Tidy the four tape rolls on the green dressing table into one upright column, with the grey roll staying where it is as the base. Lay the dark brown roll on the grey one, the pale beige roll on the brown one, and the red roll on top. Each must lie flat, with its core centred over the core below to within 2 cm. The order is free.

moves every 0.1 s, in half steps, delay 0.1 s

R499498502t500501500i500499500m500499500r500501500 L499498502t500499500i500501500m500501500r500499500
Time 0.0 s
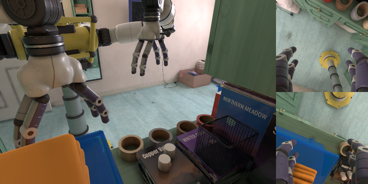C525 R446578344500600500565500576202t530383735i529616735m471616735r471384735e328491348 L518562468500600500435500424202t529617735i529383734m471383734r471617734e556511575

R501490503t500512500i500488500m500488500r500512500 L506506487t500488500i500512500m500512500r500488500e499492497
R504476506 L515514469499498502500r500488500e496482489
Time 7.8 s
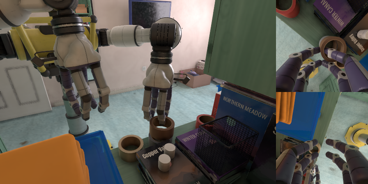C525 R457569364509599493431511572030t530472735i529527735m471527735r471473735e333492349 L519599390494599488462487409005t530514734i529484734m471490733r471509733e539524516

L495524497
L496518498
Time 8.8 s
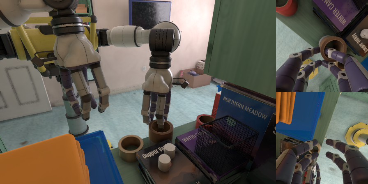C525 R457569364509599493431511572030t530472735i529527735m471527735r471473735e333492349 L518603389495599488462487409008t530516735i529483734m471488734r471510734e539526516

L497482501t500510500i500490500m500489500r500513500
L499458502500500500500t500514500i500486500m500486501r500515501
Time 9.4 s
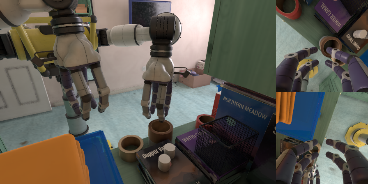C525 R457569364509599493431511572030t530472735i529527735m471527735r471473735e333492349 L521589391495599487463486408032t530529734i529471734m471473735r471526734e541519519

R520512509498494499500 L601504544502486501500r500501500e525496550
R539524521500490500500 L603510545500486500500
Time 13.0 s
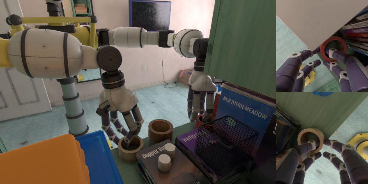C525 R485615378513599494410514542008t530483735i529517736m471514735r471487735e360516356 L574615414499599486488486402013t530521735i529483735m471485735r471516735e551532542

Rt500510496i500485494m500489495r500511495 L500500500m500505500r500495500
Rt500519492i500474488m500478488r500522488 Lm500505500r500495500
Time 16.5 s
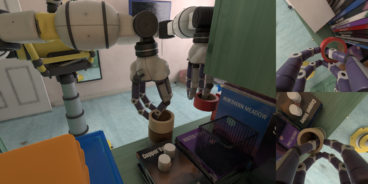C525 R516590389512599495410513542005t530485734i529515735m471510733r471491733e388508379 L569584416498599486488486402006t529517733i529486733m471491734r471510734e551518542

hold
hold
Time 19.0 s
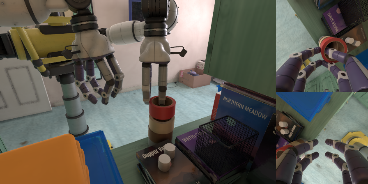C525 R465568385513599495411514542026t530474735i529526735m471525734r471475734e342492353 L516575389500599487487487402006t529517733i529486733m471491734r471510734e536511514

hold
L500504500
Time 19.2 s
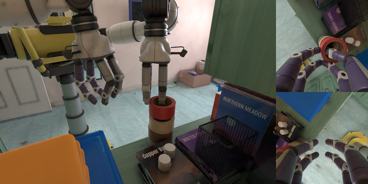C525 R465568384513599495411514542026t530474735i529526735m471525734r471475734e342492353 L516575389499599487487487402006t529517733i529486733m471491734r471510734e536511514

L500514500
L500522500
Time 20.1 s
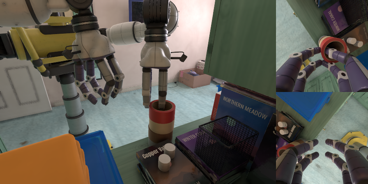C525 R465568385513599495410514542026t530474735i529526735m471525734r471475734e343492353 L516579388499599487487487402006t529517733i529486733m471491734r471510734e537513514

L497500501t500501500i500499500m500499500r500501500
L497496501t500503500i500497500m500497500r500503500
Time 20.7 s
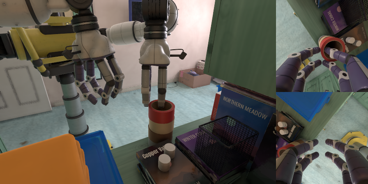C525 R465568384512599495410514542026t530474735i529526735m471525734r471475734e343492353 L515574389499599487487487402022t529526734i529478733m471482735r471519734e536508514

L495436544
L492454572
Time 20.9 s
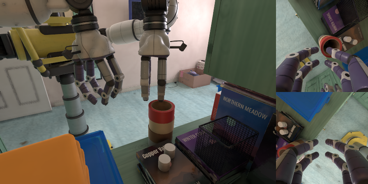C525 R465568384513599495410514542026t530474735i529526735m471525734r471475734e343492353 L514566391499599487487487402028t529528734i529474734m471475735r471525735e537505517

L490472591
L487482596
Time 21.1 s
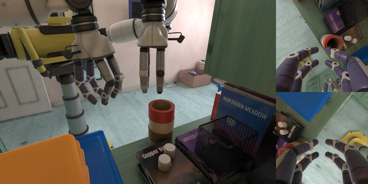C525 R465568385513599495410514542026t530474735i529526735m471525734r471475734e343492353 L514561399500599486488486402026t529526735i529474734m471475735r471526735e541503526

L487488596
L489490588
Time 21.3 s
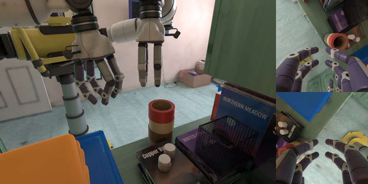C525 R465568385513599495410514542026t530474735i529526735m471525734r471475734e342492353 L512560410500599485488485402026t529526735i529474734m471475735r471526735e545503534

L491490574
L491494556
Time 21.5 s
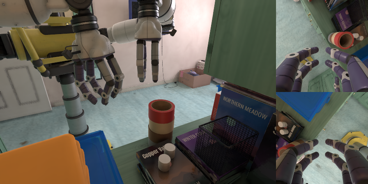C525 R465568385513599495411514542026t530474735i529526735m471525734r471475734e342492353 L511558419501599484487485402026t529526735i529474734m471475735r471526735e548503541

L494498531
hold
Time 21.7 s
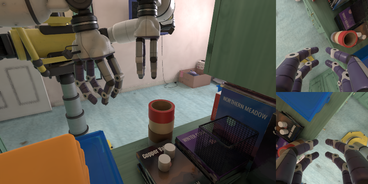C525 R465568385513599495410514542026t530474735i529526735m471525734r471475734e342492353 L510558424500599485488485402026t529526735i529474734m471475735r471526735e549503544

L500502500
hold
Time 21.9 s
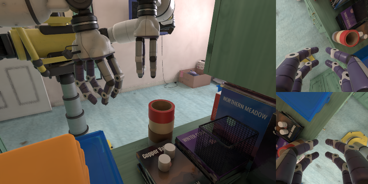C525 R465568385513599495410514542026t530474735i529526735m471525734r471475734e343492353 L510558424499599486488486402026t529526735i529474734m471475735r471526735e549503544

hold
hold
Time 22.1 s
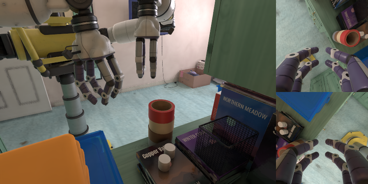C525 R465568385513599495410514542026t530474735i529526735m471525734r471475734e343492353 L510558424499599487487487402026t529526735i529474734m471475735r471526735e549503543

L500500500
hold
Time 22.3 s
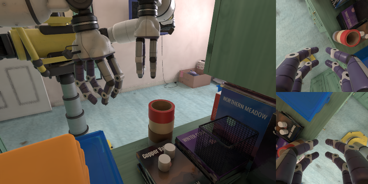C525 R465568385513599495410514542026t530474735i529526735m471525734r471475734e343492353 L510558424499599487487487402026t529526735i529474734m471475735r471526735e549503543

hold
hold
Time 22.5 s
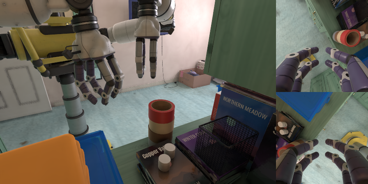C525 R465568385513599495410514542026t530474735i529526735m471525734r471475734e343492353 L510558424499599487487487402026t529526735i529474734m471475735r471526735e549503543

hold
hold
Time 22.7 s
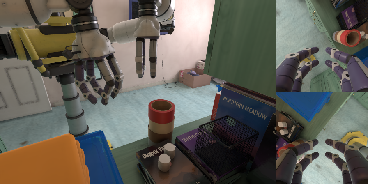C525 R465568385513599495410514542026t530474735i529526735m471525734r471475734e343492353 L510558424499599487487487402026t529526735i529474734m471475735r471526735e549503543

hold
hold
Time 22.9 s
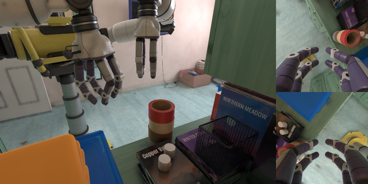C525 R465568385513599495410514542026t530474735i529526735m471525734r471475734e343492353 L510558424499599487487487402026t529526735i529474734m471475735r471526735e549503543

done
